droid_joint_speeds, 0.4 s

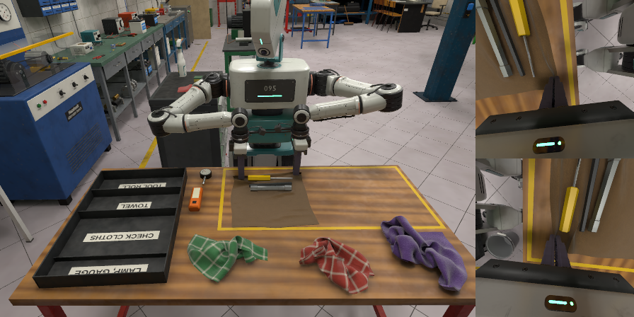R joints 75 39 -83 131 -101 95 1, 313 -120 833, 1 0 -100, 100 -1 1, 3. L joints 98 34 -106 134 -94 78 8, 290 108 834, 1 0 -100, -100 2 -1, 2. Torso joints 305. Base. Camera 1299 -106 1535, -85 -2 -53, -1 100 -2

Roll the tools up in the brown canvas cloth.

[0.05, -0.04, 0.07, -0.14, 0.24, 0.07, -0.10, 1.00, 0.02, 0.04, 0.09, -0.17, 0.30, 0.05, -0.21, 1.00, 0.001, 0.000, 0.000, 0.000]
